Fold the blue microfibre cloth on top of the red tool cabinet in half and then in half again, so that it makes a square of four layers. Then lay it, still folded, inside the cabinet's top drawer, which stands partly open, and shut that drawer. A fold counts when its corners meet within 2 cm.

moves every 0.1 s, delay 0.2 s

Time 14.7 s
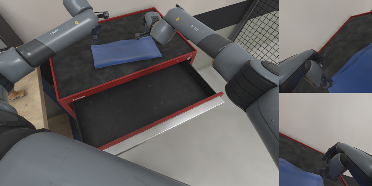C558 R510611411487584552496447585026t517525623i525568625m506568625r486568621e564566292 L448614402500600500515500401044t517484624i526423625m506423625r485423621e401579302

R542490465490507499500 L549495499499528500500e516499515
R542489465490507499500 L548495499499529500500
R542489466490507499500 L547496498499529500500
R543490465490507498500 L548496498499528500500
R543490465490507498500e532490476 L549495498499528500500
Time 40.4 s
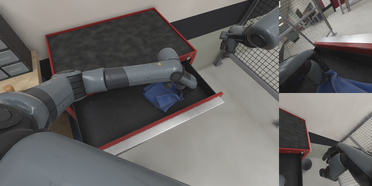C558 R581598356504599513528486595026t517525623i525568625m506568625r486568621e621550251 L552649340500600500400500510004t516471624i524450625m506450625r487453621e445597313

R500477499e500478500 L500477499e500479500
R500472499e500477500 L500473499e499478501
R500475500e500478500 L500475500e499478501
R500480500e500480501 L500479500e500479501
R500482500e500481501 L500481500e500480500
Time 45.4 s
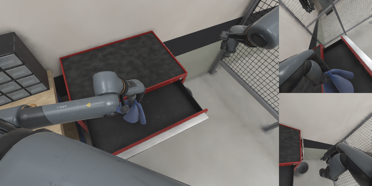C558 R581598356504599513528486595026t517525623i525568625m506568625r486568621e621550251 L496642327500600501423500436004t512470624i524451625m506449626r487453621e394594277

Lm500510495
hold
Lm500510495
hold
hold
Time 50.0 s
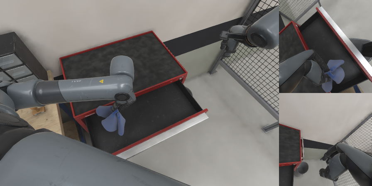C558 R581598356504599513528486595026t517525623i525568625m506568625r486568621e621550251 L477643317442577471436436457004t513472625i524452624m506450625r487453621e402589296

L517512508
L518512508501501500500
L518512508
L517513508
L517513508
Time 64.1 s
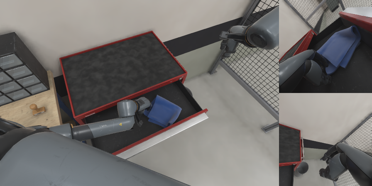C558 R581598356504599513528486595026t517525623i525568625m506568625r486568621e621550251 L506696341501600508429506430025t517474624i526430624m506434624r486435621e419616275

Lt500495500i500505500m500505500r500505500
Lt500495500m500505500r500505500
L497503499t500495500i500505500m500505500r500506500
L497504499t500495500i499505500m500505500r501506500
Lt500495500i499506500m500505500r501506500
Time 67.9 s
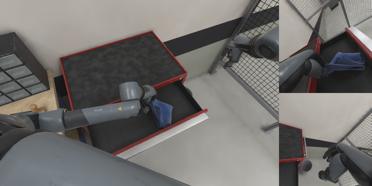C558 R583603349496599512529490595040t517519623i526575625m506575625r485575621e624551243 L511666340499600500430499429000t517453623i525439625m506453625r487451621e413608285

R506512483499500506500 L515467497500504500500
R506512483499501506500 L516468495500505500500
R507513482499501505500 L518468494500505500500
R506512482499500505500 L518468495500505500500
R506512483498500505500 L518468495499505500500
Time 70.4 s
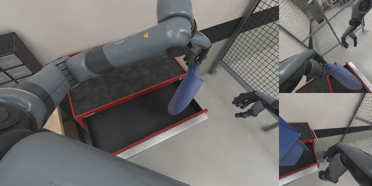C558 R595630311458591503531511595040t517519623i526575625m506575625r485575621e627546209 L543594335500600499412500453000t517452623i525439625m506453625r487452621e442589318

hold
hold
hold
hold
hold
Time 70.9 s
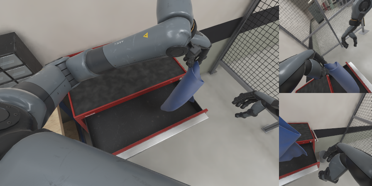C558 R595630311458591503531511595040t517519623i526575625m506575625r485575621e627546209 L543594335500600499412500453000t517452623i525439625m506453625r487452621e442589318

hold
hold
hold
hold
hold
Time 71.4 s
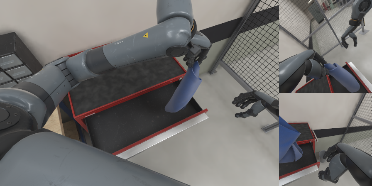C558 R595630311458591503531511595040t517519623i526575625m506575625r485575621e627546209 L543594335500600499412500453000t517452623i525439625m506453625r487452621e442589318

hold
hold
hold
hold
hold
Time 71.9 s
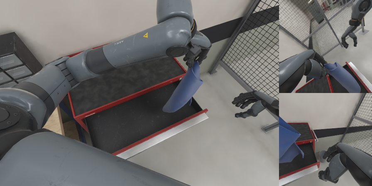C558 R595630311458591503531511595040t517519623i526575625m506575625r485575621e627546209 L543594335500600499412500453000t517452623i525439625m506453625r487452621e442589318

hold
hold
hold
hold
hold
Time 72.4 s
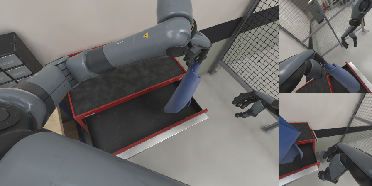C558 R595630311458591503531511595040t517519623i526575625m506575625r485575621e627546209 L543594335500600499412500453000t517452623i525439625m506453625r487452621e442589318

hold
hold
hold
hold
hold
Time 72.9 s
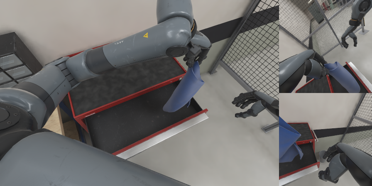C558 R595630311458591503531511595040t517519623i526575625m506575625r485575621e627546209 L543594335500600499412500453000t517452623i525439625m506453625r487452621e442589318

hold
hold
hold
hold
hold
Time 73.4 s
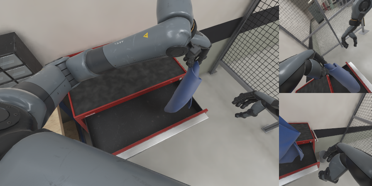C558 R595630311458591503531511595040t517519623i526575625m506575625r485575621e627546209 L543594335500600499412500453000t517452623i525439625m506453625r487452621e442589318

hold
hold
hold
hold
hold
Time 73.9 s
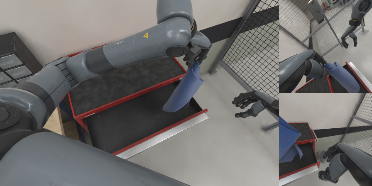C558 R595630311458591503531511595040t517519623i526575625m506575625r485575621e627546209 L543594335500600499412500453000t517452623i525439625m506453625r487452621e442589318

hold
hold
hold
hold
hold
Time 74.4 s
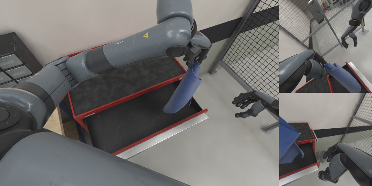C558 R595630311458591503531511595040t517519623i526575625m506575625r485575621e627546209 L543594335500600499412500453000t517452623i525439625m506453625r487452621e442589318

hold
hold
hold
hold
hold
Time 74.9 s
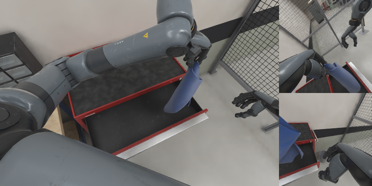C558 R595630311458591503531511595040t517519623i526575625m506575625r485575621e627546209 L543594335500600499412500453000t517452623i525439625m506453625r487452621e442589318

hold
hold
hold
hold
hold
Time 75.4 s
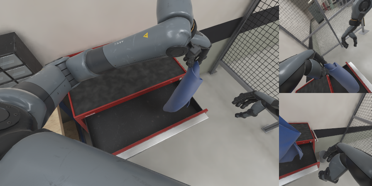C558 R595630311458591503531511595040t517519623i526575625m506575625r485575621e627546209 L543594335500600499412500453000t517452623i525439625m506453625r487452621e442589318

hold
hold
hold
hold
hold
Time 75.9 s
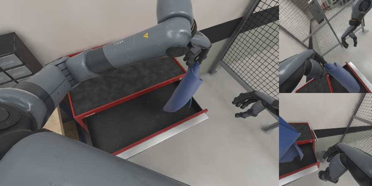C558 R595630311458591503531511595040t517519623i526575625m506575625r485575621e627546209 L543594335500600499412500453000t517452623i525439625m506453625r487452621e442589318

hold
hold
hold
hold
hold
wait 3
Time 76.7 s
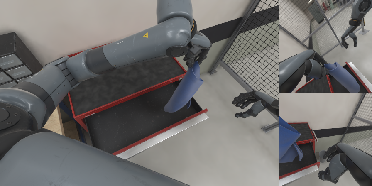C558 R595630311458591503531511595040t517519623i526575625m506575625r485575621e627546209 L543594335500600499412500453000t517452623i525439625m506453625r487452621e442589318

hold
hold
hold
hold
hold
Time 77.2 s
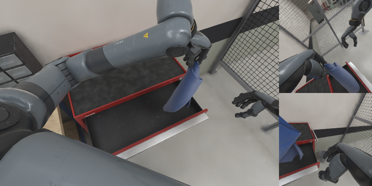C558 R595630311458591503531511595040t517519623i526575625m506575625r485575621e627546209 L543594335500600499412500453000t517452623i525439625m506453625r487452621e442589318

hold
hold
hold
hold
hold
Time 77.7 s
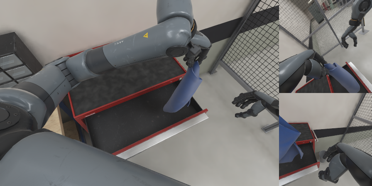C558 R595630311458591503531511595040t517519623i526575625m506575625r485575621e627546209 L543594335500600499412500453000t517452623i525439625m506453625r487452621e442589318

hold
hold
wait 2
R498501501500501501500
R492508504503504504500t500494500i501506500m500506500r499506500
R486517507507508506500
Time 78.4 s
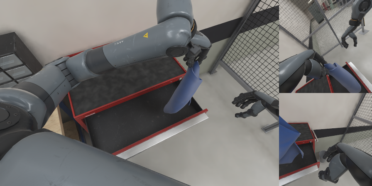C558 R595630311458590503531511594040t517519623i526575625m506575625r485575621e627546209 L543594335500600499412500453000t517452623i525439625m506453625r487452621e442589318

R483522507508511508500
R481522508508511509500
R480523508508510509500e499531503
R480522509508510509500e495546492
R481522508508511509500e488558483
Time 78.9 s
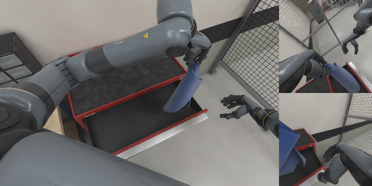C558 R586640316448582521544505589052t517513623i527581625m506581625r484581621e627553212 L543594335500600499412500453000t517452623i525439625m506453625r487452621e442589318

R483521508509512508500e480563479
R483522509509513508500e470567476
R482522509509512509500e459570475
R484520508508511507500e455561478
R486518507506509506500e456549483
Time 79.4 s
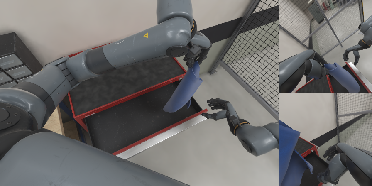C558 R576651322441567545561501579052t517513623i527581625m506581625r484581621e619584205 L543594335500600499412500453000t517452623i525439625m506453625r487452621e442589318

R492511504503506504500
hold
hold
hold
hold
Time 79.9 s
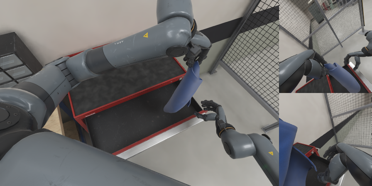C558 R571657324442559556570501572052t517513623i527581625m506581625r484581621e603604197 L543594335500600499412500453000t517452623i525439625m506453625r487452621e442589318

hold
hold
hold
hold
hold
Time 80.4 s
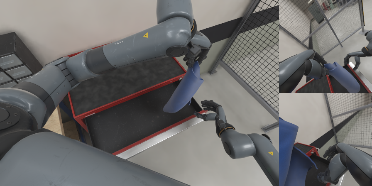C558 R571657324442559556570501572052t517513623i527581625m506581625r484581621e602604197 L543594335500600499412500453000t517452623i525439625m506453625r487452621e442589318

hold
hold
hold
hold
hold
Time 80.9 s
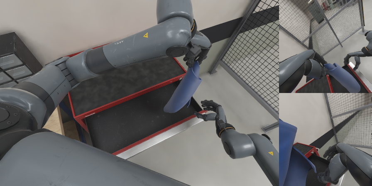C558 R571657324442559556570501572052t517513623i527581625m506581625r484581621e602604197 L543594335500600499412500453000t517452623i525439625m506453625r487452621e442589318

hold
hold
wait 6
R494502504501500500500t500502500m500499499r500497500
R488504507501501500500t500507500i500497500m500498499e480517501
R485504508t500502500i500498500m500498500r500498500e472522499
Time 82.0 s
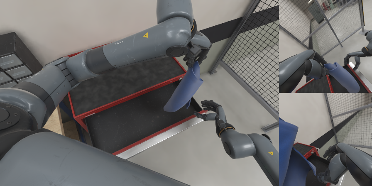C558 R571657324442559556570501572052t517513623i527581625m506581625r484581621e602604197 L543594335500600499412500453000t517452623i525439625m506453625r487452621e442589318

R485505508500502499500t500504500i500498500m500499500r500499500
R486505509t500499500i500499500m500499500e473519503
R487504510500502500500t500499500i500499500m500499500e474517505
R490503512e474515507
R492503514501501500500e475513509
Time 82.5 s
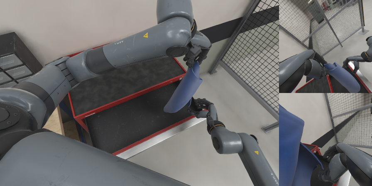C558 R564660329443559558571499570045t517517623i526579625m506579624r485578621e590614198 L543594335500600499412500453000t517452623i525439625m506453625r487452621e442589318

R493502514501502500500
R495501512
R497500507
R499500502
hold
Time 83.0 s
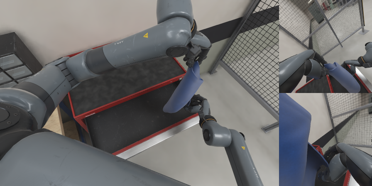C558 R560661336445558560573499568046t517516623i526578625m506578624r485578621e578620203 L543594335500600499412500453000t517452623i525439625m506453625r487452621e442589318

hold
hold
hold
hold
Rt500501500i500498500m500499500r500498500
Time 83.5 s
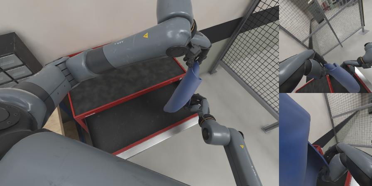C558 R559661336445558560573499568046t517516623i526578625m506578624r485578621e578620203 L543594335500600499412500453000t517452623i525439625m506453625r487452621e442589318

Rt500504500i500495500m500495500r500495500
hold
Rt500504500i500495500m500495500r500495500
Rt500504500i500495500m500495500r500495500
Ri500495500m500495500r500495500
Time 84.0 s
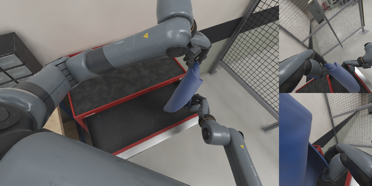C558 R559661336445558560573499568039t517519623i526574625m506574624r485575621e578620203 L543594335500600499412500453000t517452623i525439625m506453625r487452621e442589318

Rt500504500i500495500m500495500r500495500
Rt500504500i500495500m500495500r500495500
Rt500504500i500495500m500495500r500495500
Rt500504500i500495500m500495500r500495500
Rt500504500i500495500m500495500r500495500
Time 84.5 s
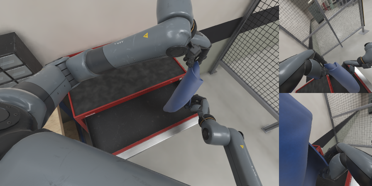C558 R559661336445558560573499568027t517524623i525567625m506567624r486567621e578620203 L543594335500600499412500453000t517452623i525439625m506453625r487452621e442589318

Rt500504500i500495500m500495500r500495500
Rt500504500i499495500m500495500r500495500
Rt500504500i499495500m500495500r500494500
Rt500505500i499494500m500495500r501494500
Rt500505500i499494500m500495500r501494500
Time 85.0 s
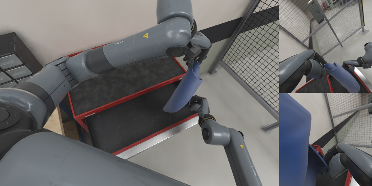C558 R559661336445558560573499568014t517529624i525560625m506559625r486560621e578620203 L543594335500600499412500453000t517452623i525439625m506453625r487452621e442589318

Rt500505500i499494500m500495500r501494500
Rt500505500i499494499m500495500r501494500
Rt500505500i499494499m500495500
Rt500506500m500495500
hold
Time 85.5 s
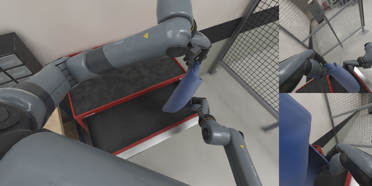C558 R559661336445558560573499568000t517535624i524552625m506552625r487550622e578620203 L543594335500600499412500453000t517452623i525439625m506453625r487452621e442589318

Rt501515495i499491496m500495497
Rt503529488i499483493m500490495
Rt506541479i498477488m500487492
hold
hold
hold
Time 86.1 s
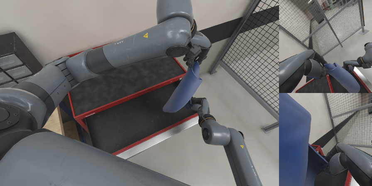C558 R559661336445558560573499568000t516536624i524549625m506549625r487548621e578620203 L543594335500600499412500453000t517452623i525439625m506453625r487452621e442589318

hold
R503492504498497496500 L491502500
R505484507496493493500 L482504501
R506480509495492492500e521494513 L478505501
R505480508494492492500 L479505501
R505479508494492491500 L479505501
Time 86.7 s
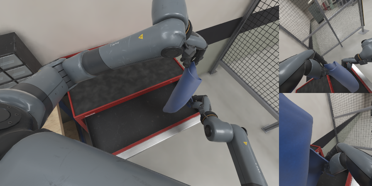C558 R561658338445563555570497572000t516538624i524550625m506549625r487548621e582619206 L539595335500600500412500453000t517452623i525439625m506453625r487452621e438590317

R506478509495491491500 L478505501
R506480509495491492500 L479506501
R505480508495492492500 L480507501501500501500
R505478508495492491500 L480510502501500500500
R504476508495491491500 L480514502501500499500
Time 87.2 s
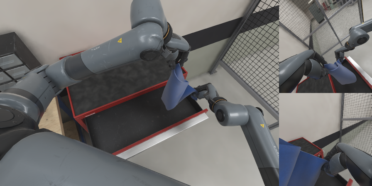C558 R564647342449576540557495582000t516538624i524550625m506549625r487548621e594614215 L527597336500600500412500453000t517452623i525439625m506453625r487452621e427592312

R503475508496490492500e516486520 L480518502501499498500
R502475507497490492500 L481522502501498496500
R502474506497491491500 L482525502502498496500
R501473506498491491500 L483525503502499496500
R501473507498491492500 L485525503502499496500
